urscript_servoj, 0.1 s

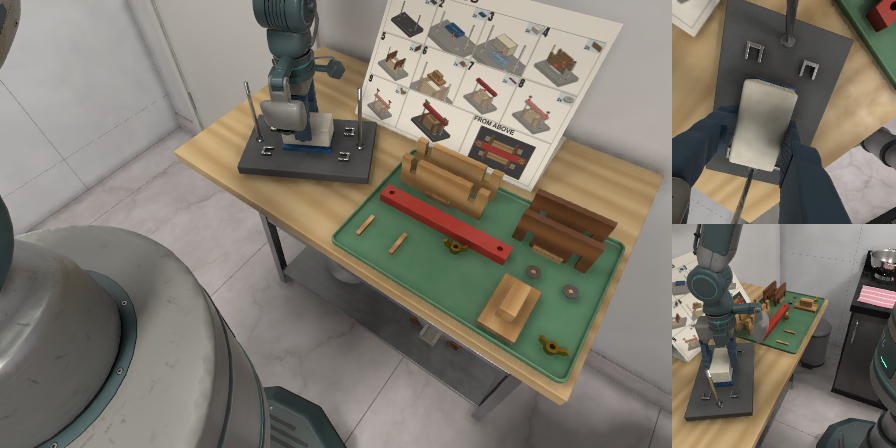R joints -6 56 100 0 24 -100, 578 59 878, 0 0 -100, -96 -28 0, 54. Torso joints 334. Camera 47 -293 1412, 53 29 -80, 43 -90 -5
servoj([-0.1068, 0.9759, 1.7440, -0.0015, 0.4209, -1.7435])
rq_move(102)
set_torso([0.334])

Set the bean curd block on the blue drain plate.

servoj([-0.1085, 0.9824, 1.7434, -0.0009, 0.4125, -1.7422])
rq_move(114)
